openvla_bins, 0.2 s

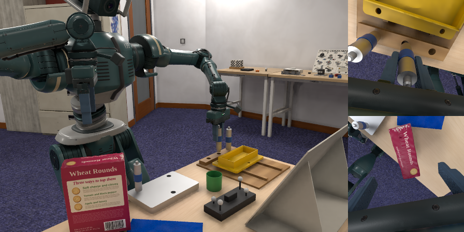R -214 -8 733, 3 97 26, 18 25 -95, 110. L 189 91 1239, 3 97 26, -68 21 -70, 27. Base. Camera 1249, -3 -97 -26

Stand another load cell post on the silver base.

128 128 128 128 128 128 255 126 110 121 128 128 128 0 128 128 128
